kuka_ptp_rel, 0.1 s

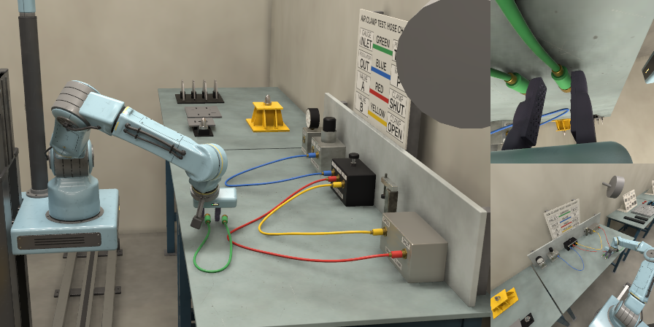R joints 86 54 60 90 -47 88 -137, 407 -353 881, 3 48 -88, -100 7 1, 27. Torso joints 429. Base. Camera 248 -1956 1519, 15 94 -30, 99 -16 2

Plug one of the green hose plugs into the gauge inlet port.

PTP_REL {A1 0.09, A2 0.09, A3 0.09, A4 0.27, A5 -0.07, A6 -0.27, A7 0.26}
